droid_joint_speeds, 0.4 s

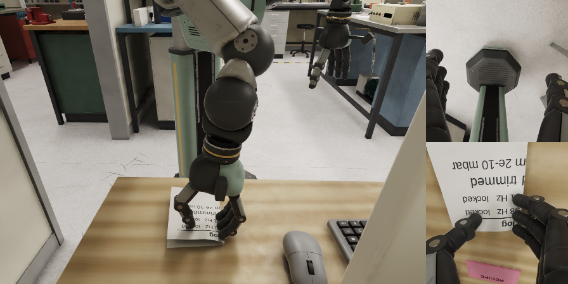R joints -66 140 22 69 -55 30 63, 561 -539 776, -11 -13 -99, 59 79 -17, 39, tips 0 -29 145, 23 28 147, 0 28 147, -23 28 147. L joints 119 10 -109 100 -72 25 -90, 485 -2 923, 0 0 -100, 0 -100 0, 126, tips 0 76 145, 23 -74 147, 0 -74 147, -23 -74 147. Torso joints 623. Camera 841 -778 1149, -64 59 -49, 68 74 -1

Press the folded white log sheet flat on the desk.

[0.01, 0.14, -0.33, 0.04, 0.40, 0.14, 0.26, 0.69, 0.000, 0.000, 0.000, 0.000, 0.000, 0.000, 0.000, 0.000, 0.000, 0.000, 0.000, 0.000, 0.00, -0.01, 0.00, -0.02, 0.00, 0.01, -0.01, 0.00, 0.000, 0.000, 0.000, 0.000, 0.000, 0.000, 0.000, 0.000, 0.000, 0.000, 0.000, 0.000, -0.003]
